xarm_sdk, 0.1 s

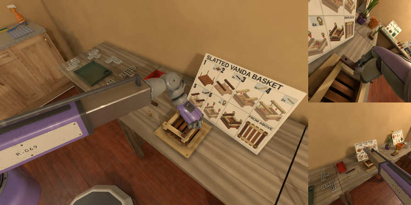R 650 -386 889, -1 1 -100, -17 -98 0, 16, tips 15 32 122, 24 62 123, 6 62 123, -9 30 73, -18 31 65. Base. Camera 262 -527 1485, 51 45 -73, 54 -83 -14
arm.set_servo_cartesian([650.1, -385.6, 888.6, -179.7, 0.6, -10.1])
arm.set_gripper_position(142)
arm.move_thumb(15.4, 31.8, 122.3)
arm.move_index(23.8, 62.3, 122.8)
arm.move_middle(6.0, 62.4, 123.3)
arm.move_ring(-8.8, 29.9, 72.7)
arm.move_little(-17.6, 30.9, 64.8)
base.move(0.0, 0.0, 0.0)

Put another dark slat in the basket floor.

arm.set_servo_cartesian([649.7, -385.9, 886.3, -179.7, 0.6, -10.1])
arm.set_gripper_position(2)
arm.move_thumb(15.9, 34.8, 121.6)
arm.move_index(23.7, 61.2, 122.8)
arm.move_middle(5.9, 61.1, 122.9)
arm.move_ring(-8.3, 29.8, 71.3)
arm.move_little(-16.5, 31.2, 65.8)
